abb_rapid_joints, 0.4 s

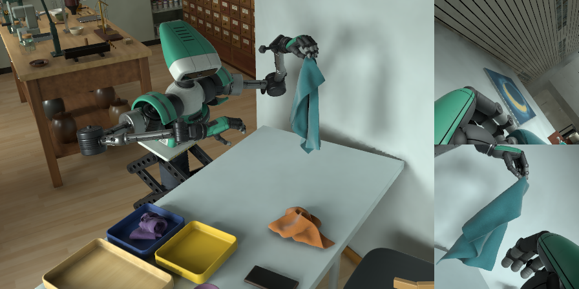R joints 72 98 -47 132 157 -28 -58, 455 -159 272, 34 58 -74, 38 63 68, 54, tips 15 14 124, 21 80 125, 4 84 125, -12 81 122, -28 85 109. L joints 86 48 -25 115 49 -53 30, 595 152 504, 80 -37 -47, -43 20 -88, 0, tips 16 -45 123, 22 -61 127, 4 -49 122, -13 -50 122, -27 -52 109. Torso joints 140. Base. Camera 1370 -1425 1075, -55 69 -47, 80 59 -6
T_ROB_R: MoveAbsJ [72.4,98.3,-47.1,132.0,157.5,-27.8,-58.4], vmax, fine, tool0;
T_ROB_R: g_MoveTo 53.5;
T_ROB_R: Set_thumb [15.0,13.7,124.5];
T_ROB_R: Set_index [21.1,80.5,125.2];
T_ROB_R: Set_middle [4.3,84.0,125.2];
T_ROB_R: Set_ring [-12.3,81.5,122.0];
T_ROB_R: Set_little [-27.6,85.1,109.1];
T_ROB_L: MoveAbsJ [86.4,48.0,-25.0,114.9,49.1,-53.1,30.2], vmax, fine, tool0;
T_ROB_L: g_MoveTo 0.0;
T_ROB_L: Set_thumb [16.4,-44.9,122.6];
T_ROB_L: Set_index [22.4,-60.5,126.7];
T_ROB_L: Set_middle [4.4,-49.1,122.5];
T_ROB_L: Set_ring [-12.8,-50.3,121.8];
T_ROB_L: Set_little [-27.3,-51.6,109.0];
Set_torso [140.4];
Set_base [0.0,0.0,0.0];

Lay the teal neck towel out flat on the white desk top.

T_ROB_R: MoveAbsJ [80.6,99.7,-55.8,132.2,165.4,-28.1,-66.4], vmax, fine, tool0;
T_ROB_R: g_MoveTo 49.7;
T_ROB_R: Set_thumb [15.1,14.6,124.5];
T_ROB_R: Set_index [21.1,79.0,125.2];
T_ROB_R: Set_middle [4.4,79.4,125.3];
T_ROB_R: Set_ring [-12.4,80.5,122.0];
T_ROB_R: Set_little [-27.5,82.9,108.9];
T_ROB_L: MoveAbsJ [89.4,47.6,-25.2,114.6,48.6,-53.0,31.6], vmax, fine, tool0;
T_ROB_L: Set_thumb [17.9,-64.9,112.8];
T_ROB_L: Set_index [20.3,-41.9,119.5];
T_ROB_L: Set_middle [4.5,-49.3,122.5];
T_ROB_L: Set_little [-27.2,-51.5,109.0];
Set_base [-0.1,0.0,0.0];
